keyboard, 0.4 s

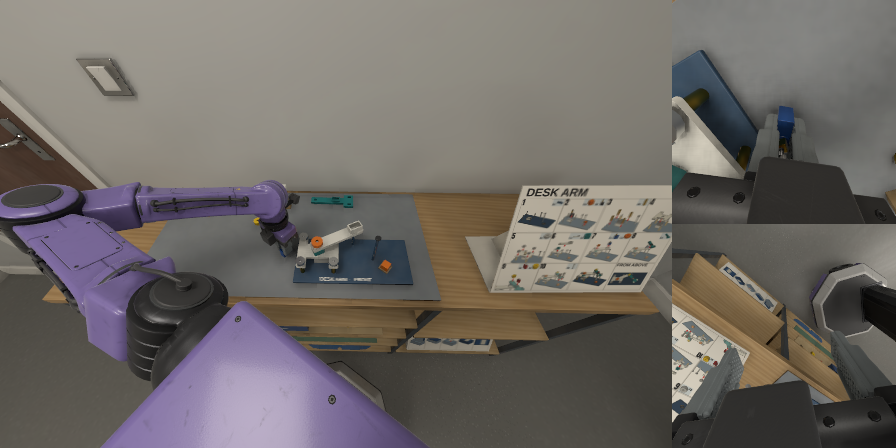R 468 313 21, 0 100 0, -64 0 -77, 94. L -155 574 363, 0 100 0, -79 0 61, 15. Base. Head 34 52. Camera 614, 0 78 62, 100 0 0

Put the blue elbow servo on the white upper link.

L> r24 w1 x15
